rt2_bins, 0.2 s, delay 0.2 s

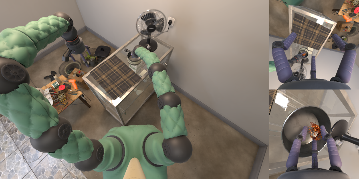R 858 -64 62, 56 8 -82, 79 23 56, 41. L 548 268 369, 0 0 -100, 0 100 0, 102. Camera 42 -3 925, 45 -3 -89, -7 -100 0

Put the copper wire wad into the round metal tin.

0 128 128 128 128 128 128 110 128 128 128 128 128 128 0
